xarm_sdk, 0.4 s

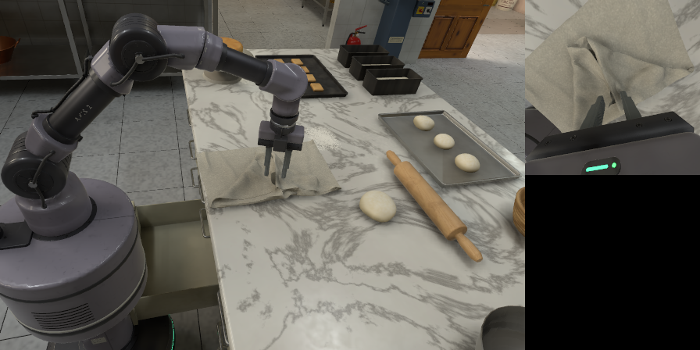R 42 -546 933, 0 0 -100, -34 -94 0, 36. Camera -628 -283 1533, 72 -24 -65, -25 -97 9
arm.set_servo_cartesian([41.6, -546.1, 933.0, -179.9, -0.1, -20.1])
arm.set_gripper_position(275)

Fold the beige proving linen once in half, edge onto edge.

arm.set_servo_cartesian([41.6, -546.0, 932.4, -180.1, -0.1, -20.3])
arm.set_gripper_position(216)
